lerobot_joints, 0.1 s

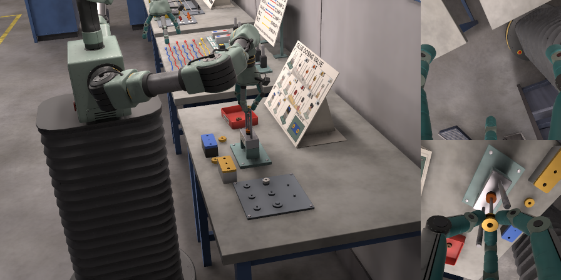R joints 107 40 -96 103 -113 111 31, 485 -196 184, 0 0 -100, -100 8 0, 15, tips 0 -17 145, 13 8 145, -13 7 145. L joints -3 126 28 122 -82 107 -82, 304 336 323, 0 0 -100, 0 -100 0, 142, tips 0 82 147, 71 -41 147, -71 -41 147. Torso joints 352. Base. Camera 21 -1684 864, 19 87 -45, 97 -25 -7
{"right_j1.pos": 106.6, "right_j2.pos": 40.2, "right_j3.pos": -96.2, "right_j4.pos": 103.1, "right_j5.pos": -113.0, "right_j6.pos": 111.5, "right_j7.pos": 30.7, "right_grip.pos": 11, "right_thumb_x.pos": 0.0, "right_thumb_y.pos": -16.6, "right_thumb_z.pos": 145.3, "right_index_x.pos": 13.1, "right_index_y.pos": 7.6, "right_index_z.pos": 144.9, "right_middle_x.pos": -13.2, "right_middle_y.pos": 7.4, "right_middle_z.pos": 144.7, "left_j1.pos": -2.8, "left_j2.pos": 125.7, "left_j3.pos": 28.0, "left_j4.pos": 122.4, "left_j5.pos": -81.8, "left_j6.pos": 107.0, "left_j7.pos": -82.1, "left_grip.pos": 100, "left_thumb_x.pos": 0.0, "left_thumb_y.pos": 82.0, "left_thumb_z.pos": 146.6, "left_index_x.pos": 71.1, "left_index_y.pos": -41.1, "left_index_z.pos": 146.5, "left_middle_x.pos": -71.1, "left_middle_y.pos": -41.0, "left_middle_z.pos": 146.5, "t1.pos": 351.6, "forward.pos": 0.0, "left.pos": 0.0, "turn_left.pos": 0.0}

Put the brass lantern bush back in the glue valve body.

{"right_j1.pos": 105.4, "right_j2.pos": 40.5, "right_j3.pos": -96.3, "right_j4.pos": 103.8, "right_j5.pos": -113.5, "right_j6.pos": 110.5, "right_j7.pos": 31.6, "right_grip.pos": 0, "right_thumb_x.pos": 0.0, "right_thumb_y.pos": -10.2, "right_thumb_z.pos": 142.6, "right_index_x.pos": 5.5, "right_index_y.pos": 2.9, "right_index_z.pos": 141.1, "right_middle_x.pos": -5.2, "right_middle_y.pos": 3.3, "right_middle_z.pos": 140.6, "left_j1.pos": -2.8, "left_j2.pos": 125.7, "left_j3.pos": 28.0, "left_j4.pos": 122.4, "left_j5.pos": -81.8, "left_j6.pos": 107.0, "left_j7.pos": -82.1, "left_grip.pos": 100, "left_thumb_x.pos": 0.0, "left_thumb_y.pos": 82.0, "left_thumb_z.pos": 146.6, "left_index_x.pos": 71.1, "left_index_y.pos": -41.1, "left_index_z.pos": 146.5, "left_middle_x.pos": -71.1, "left_middle_y.pos": -41.0, "left_middle_z.pos": 146.5, "t1.pos": 351.6, "forward.pos": 0.0, "left.pos": 0.0, "turn_left.pos": 0.0}
